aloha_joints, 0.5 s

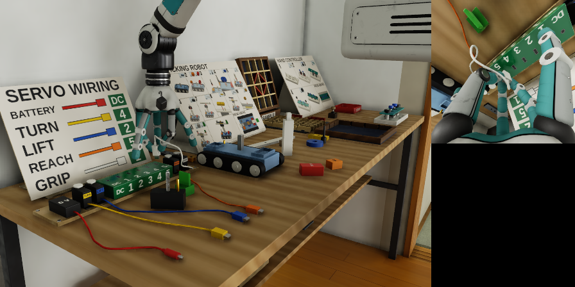R joints -16 65 73 3 42 4, 671 183 90, -1 4 -100, 99 16 0, 6, tips 0 -10 145, 90 -29 145, 8 15 148, -5 4 142, -91 -30 145. Torso joints 799. Base. Camera -129 661 342, 75 -61 -26, -64 -77 0
[-0.276, 1.137, 1.275, 0.057, 0.727, 0.074, 0.04, 0.000, -0.010, 0.145, 0.090, -0.029, 0.145, 0.008, 0.015, 0.148, -0.005, 0.004, 0.142, -0.091, -0.030, 0.145, 0.799, 0.000, 0.000, 0.000]

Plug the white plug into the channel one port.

[-0.420, 1.181, 1.158, 0.074, 0.793, 0.381, 0.00, 0.000, 0.010, 0.130, 0.088, -0.029, 0.146, -0.005, -0.007, 0.131, 0.004, -0.006, 0.133, -0.089, -0.029, 0.145, 0.799, 0.000, 0.000, 0.000]
